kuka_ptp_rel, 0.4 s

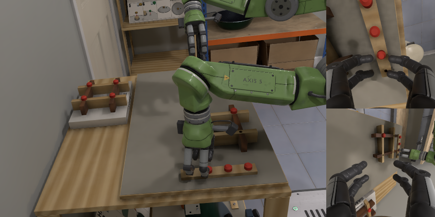R joints 23 -5 72 41 123 -165 -18, 501 -199 183, 0 71 -71, 0 71 71, 57, tips 18 -37 146, 18 37 146, -18 37 147, -18 -37 147. L joints -4 -1 52 50 46 -128 -56, 537 164 38, -1 0 -100, 28 96 0, 28, tips 18 22 131, 18 -22 130, -18 -21 131, -18 22 130. Torso joints 681. Base. Camera 575 781 606, 5 -85 -53, -99 1 -11

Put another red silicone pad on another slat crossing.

R: PTP_REL {A1 0.04, A2 -0.88, A3 3.51, A4 -4.22, A5 -4.60, A6 4.25, A7 -5.34}
R: GRIP(58.1)
L: PTP_REL {A1 -0.05, A2 1.40, A3 -4.23, A4 2.00, A5 -0.86, A6 1.37, A7 -0.80}
L: GRIP(17.4)
L: SET_thumb({thumb_x 0.0, thumb_y -5.6, thumb_z 0.3})
L: SET_index({index_x 0.0, index_y 5.7, index_z 0.0})
L: SET_middle({middle_x 0.0, middle_y 5.5, middle_z 0.5})
L: SET_ring({ring_x 0.0, ring_y -5.6, ring_z 0.5})
